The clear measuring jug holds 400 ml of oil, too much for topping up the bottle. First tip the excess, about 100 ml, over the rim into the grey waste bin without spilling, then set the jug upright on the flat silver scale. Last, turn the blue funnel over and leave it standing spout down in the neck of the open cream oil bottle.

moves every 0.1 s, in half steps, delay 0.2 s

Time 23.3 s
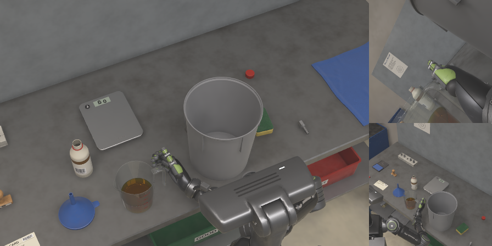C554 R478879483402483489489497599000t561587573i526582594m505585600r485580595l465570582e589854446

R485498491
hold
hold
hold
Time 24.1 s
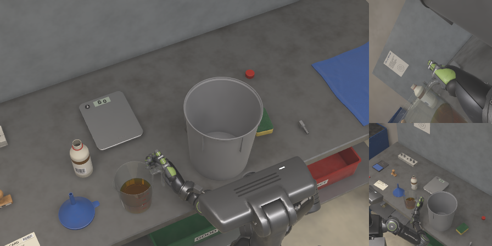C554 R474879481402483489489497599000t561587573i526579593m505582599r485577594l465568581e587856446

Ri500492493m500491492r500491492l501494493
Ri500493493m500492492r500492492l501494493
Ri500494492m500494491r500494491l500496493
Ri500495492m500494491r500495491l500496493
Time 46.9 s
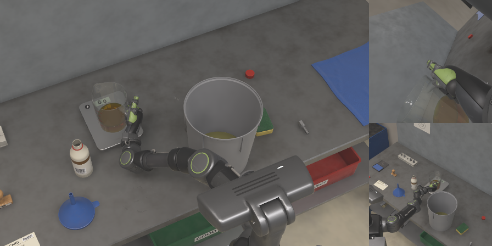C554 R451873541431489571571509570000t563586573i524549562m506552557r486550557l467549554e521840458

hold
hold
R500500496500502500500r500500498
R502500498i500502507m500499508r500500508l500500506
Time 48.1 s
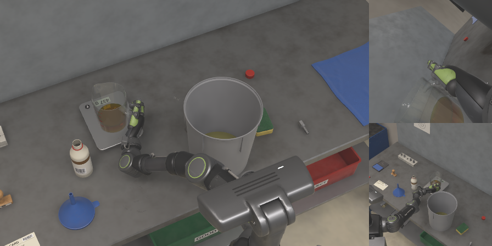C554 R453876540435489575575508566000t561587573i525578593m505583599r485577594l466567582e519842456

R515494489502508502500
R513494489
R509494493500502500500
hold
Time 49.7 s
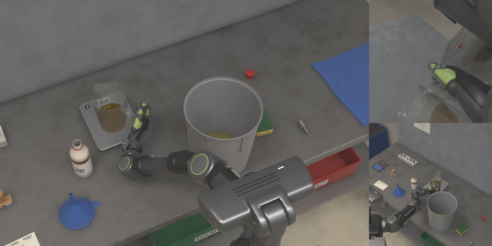C554 R457875538441488580580508560000t561587573i526581594m505585599r485579595l465570582e520840458

R509458493e530476522
R511442491e538470527
R509428491e540464525
R505424488
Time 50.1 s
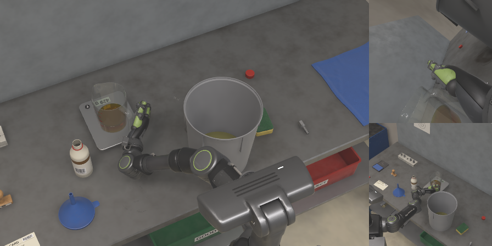C554 R458871537441489580580508560000t561587573i526581594m505585599r485579595l465570582e523837460

R498426478500498496500
R491438463499496492500
R480462440497492486500
R472492422495490482500
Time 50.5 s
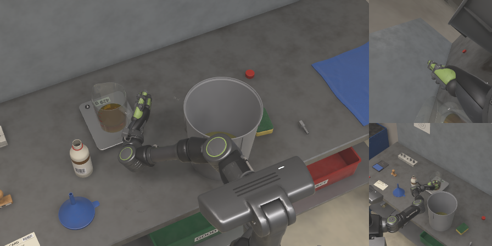C554 R459856535441489580580508560000t561587573i526581594m505585599r485579595l465570582e531830465

R462518413494486479500
R459532411491484481500
R457540411489484483500
R459542411489482483500
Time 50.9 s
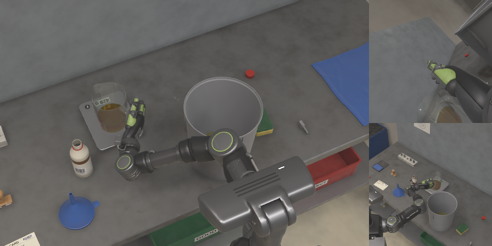C554 R453853520435500576576501565000t561587573i526581594m505585599r485579595l465570582e533827466

R459544411489480485500e479514490
R463544411487478487500
R467540411487478487500
R471536408487476487500
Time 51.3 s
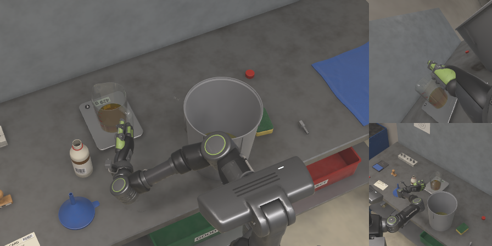C554 R444863502426514566567498574000t561587573i526581594m505585599r485579595l465570582e528828464

R473532406489476487500
R477528404489476487500
R477526404491476485500
R477528402491476485500
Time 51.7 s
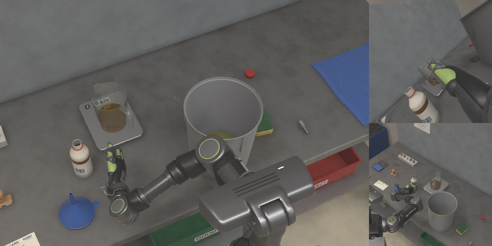C554 R438871483419526552554499584000t561587573i526581594m505585599r485579595l465570582e524830462

R477532412493478485500e475514484
R476536422495480488500
R478530446497486492500
R484520469498492494500
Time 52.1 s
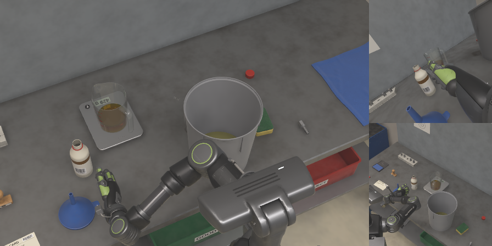C554 R433878463415538536539500592000t561587573i526581594m505585599r485579595l465570582e519831460

R493510487
hold
hold
hold
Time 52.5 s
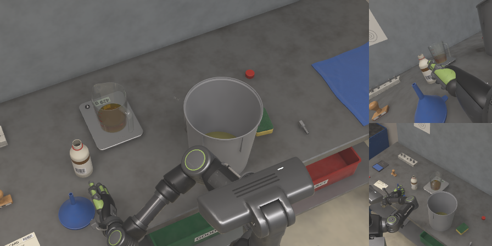C554 R429883456415543530533500594000t561587573i526581594m505585599r485579595l465570582e516833457

Rt502498502i500501502m500499500
Rt509482513i498504509m500493498r500496499l500499500
Rt504456529i495511514m500478491r500483493l501494498
Rt481434538i495513513m500471482r502472481l505481490
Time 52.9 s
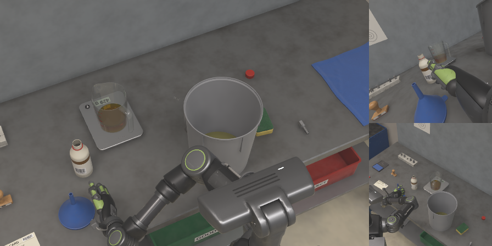C554 R429883456414542530533500595000t561587574i526582595m505585599r485579595l465570582e516833457

Rt450428529i495511506m501473478r502473473l508477482
Rt455448515i496504502m501485482r503483477l506481480
Rt467471501i496504499l505491486
Rt487487497i498502499m500498494l504498494
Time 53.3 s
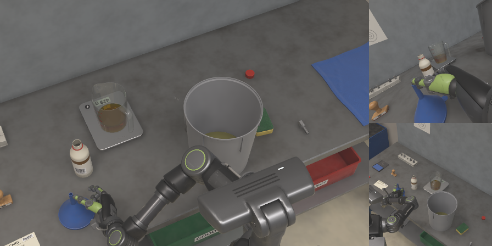C554 R429883456414542530533500594033t551528612i520597610m505557583r487553578l468553574e516833457

Rt492494498m500499496r500499497l502499496
R498500498t496503499i500496501
R492502499t498510500i500492502
R484508503t499513500i499489502
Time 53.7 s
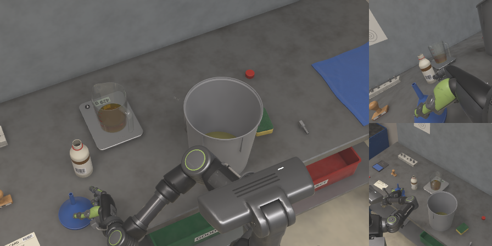C554 R429883456414542530533500594059t519499613i517598610m506550572r488546565l473544560e516833457

R475512506t500512500i500487502
R469516508t500511500i500488501
R469516508t500511500i500494500
R473512506t500509500i500494500
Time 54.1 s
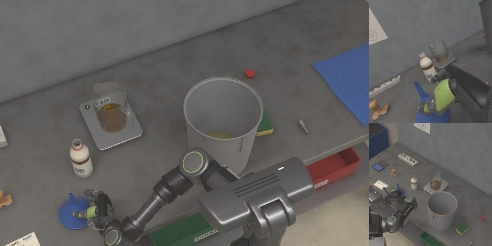C554 R426885457414542530533500594040t516510613i517584613m506550570r488546563l474544558e514834455

R480510504t500508500
R490506501t500500499i500497500
Rt501511497i502488498m500500499r500500499l500500499
R500498498t500503500i500502500m500500501r500500501l500501500
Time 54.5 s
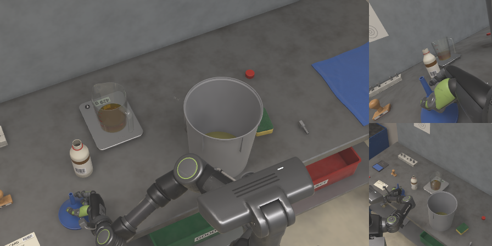C554 R420888459414542530533500594024t516521613i518573613m506550570r488546563l474544558e510836452

hold
Rt500499502m500500501r500500501
Ri500501500
Rt500505500l500499500
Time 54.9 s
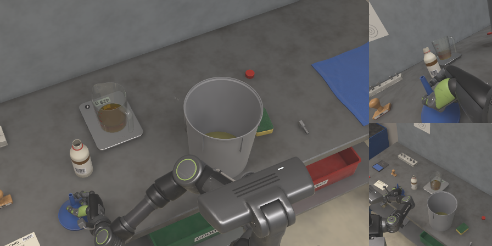C554 R419888459414542530533500594018t517526613i518571613m506550571r488546564l474544558e510836451

Rt500507500
Rt500507499
Rt500506500
Rt500505500
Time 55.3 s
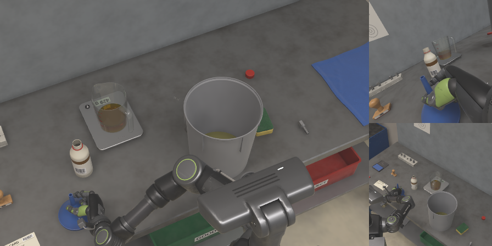C554 R419888459414542530533500595016t517529614i518572613m506550571r488546564l474544558e510836451

Ri499504500
Rt499505500
Rt499505500
Rt500506500i500505500
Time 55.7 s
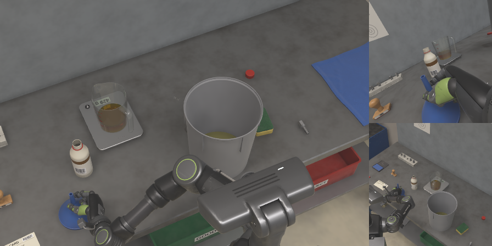C554 R419888459414542530533500595010t517535614i518572613m506550571r488546564l474543558e510836451

Rt500506500i499504500
Rt500506499i499504500
Rt500505499i499503500
Rt501507498i500497500m500500499r500500499
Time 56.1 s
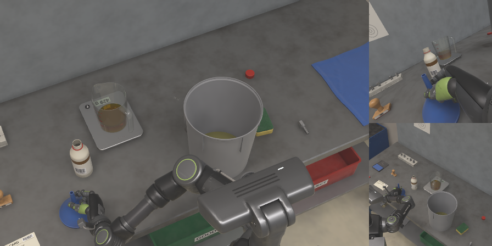C554 R419888459414542530533500594007t516540614i517578613m506550571r488546564l474543558e510836451

Rt500502499i500498500
Rt500501500i500496500
Rt500503499i500498500
Rt502511496i501492500m500500498r500500499l500501499
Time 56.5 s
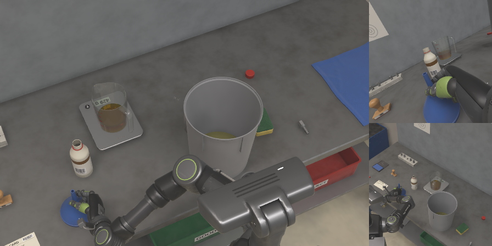C554 R419888459414542530533500594002t516546613i517578613m506550571r488546563l474543558e510836451

Rt503517493i502487499m500500497r500500498l501500498
Rt503517493i502485499
Ri502485499m500500497r500500498l501500498
Rr500500498l500500498
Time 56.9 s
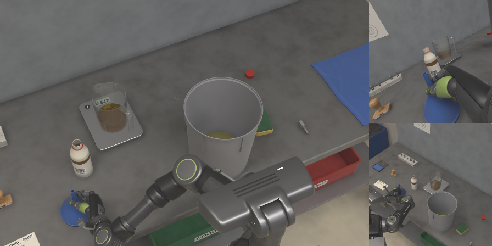C554 R419888459414542530533500594000t516548612i517577613m506550569r488546562l474544557e510836451

Rm500500497r500500498l500500498
Rt503517493r500500498l500500498
hold
Ri501487499m500500498r500500498l500500498
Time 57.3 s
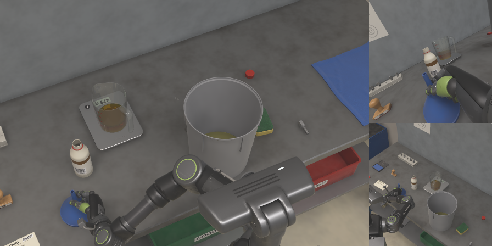C554 R419888459414542530533500594000t516547612i518576613m506550566r488546560l475544555e510836451

R502496498502500498500
R502488498504500496500
R502476498515500493500m500500498r500500498l500501499
R500466498525498488500
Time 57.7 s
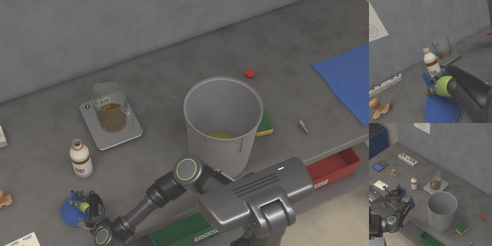C554 R419888459415543530533499595000t516547612i518575613m506550563r488546558l475544553e510836452

R498460500537498483500
R498460502548498478500
R496462502556496474500
R498468502558496472500e485496485
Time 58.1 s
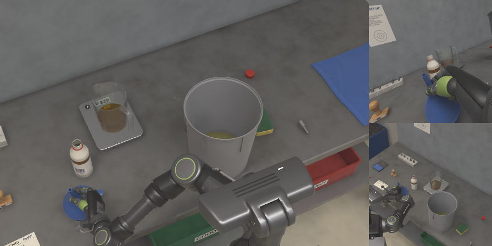C554 R420883460418544536531481593000t516547612i517575613m506551562r488546556l474545552e508833451

R498476502558494472500
R500480502558494472500
R498480502560492472500
R498484500560492472500
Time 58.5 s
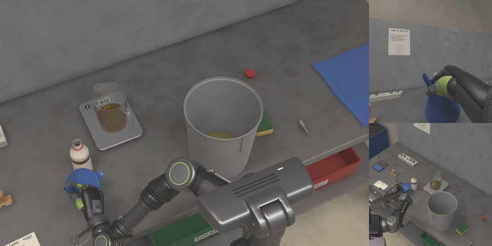C554 R419876461425542551520440578000t516547612i517575613m506551562r488546556l474545552e505831448

R498486498558492472500t505517493m500500499r500501499l500501499
R500486498560492472500
R500486498560494472500
R500486500558494474500
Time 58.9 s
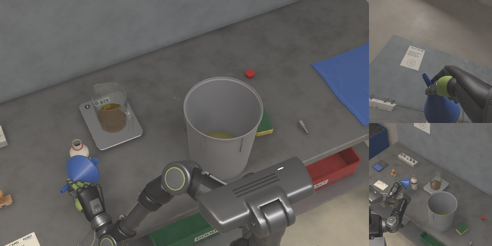C554 R419873462430532564501411546000t516547612i517575613m506551562r488546556l474545551e503829445

R500484502558496474500
R501480508560498474500
R501478514560500474500e502484504
R502474522560502476500e504480506
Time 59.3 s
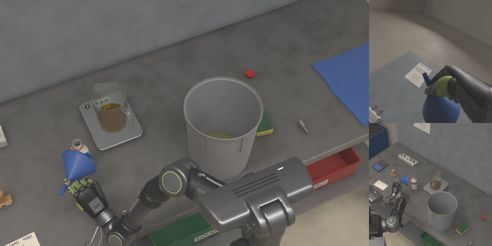C554 R418870463432517571481402505000t517547612i517575613m506551561r488547555l474546551e501826443

R505472535560506476500
R505470542560510478500
R504468550558510478500
R506468555558510478500
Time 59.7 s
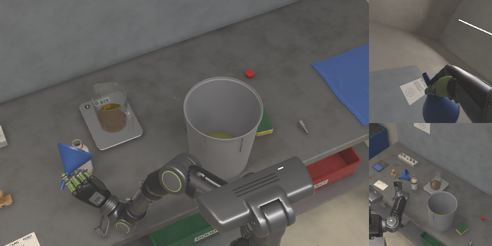C554 R419864468434496575464414464000t517547612i517575613m506551561r488547555l474546551e501822444

R508468559556512476500
R507470561554514474500
R505474561552512472500
R505480561552512470500
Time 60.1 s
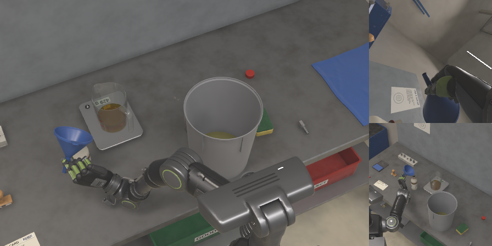C554 R420858480438475574448442437000t517547612i517575613m506551561r488547555l474546551e502818445

R504486556548512472500t502517493r500501500
R504492548540510475500
R503496536530508480500
R502498522519506487500
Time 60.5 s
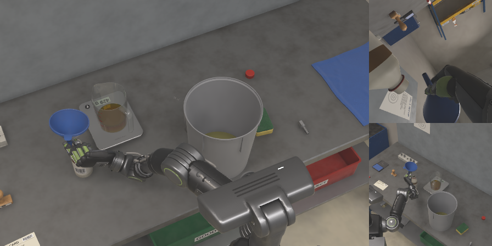C554 R421853493437461568434481428000t517547612i517575613m506551561r488547555l474546551e503814445

R501498510511504493500
hold
R502498498
hold
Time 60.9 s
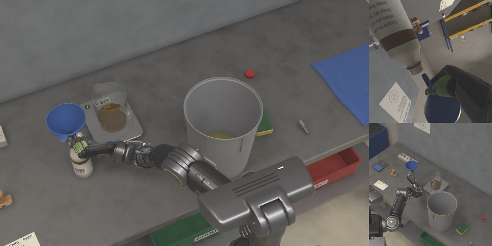C554 R421853499436458564430500429000t516547612i517575613m506551561r488548555l474546551e503814445

hold
R504500500
R506500502
R510502505
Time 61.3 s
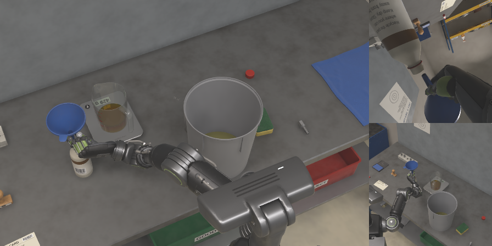C554 R421853499436458564430500429000t516547612i517575613m506551561r488548555l474546551e503814445

R510506505
R508510505
R504514500
R502516498
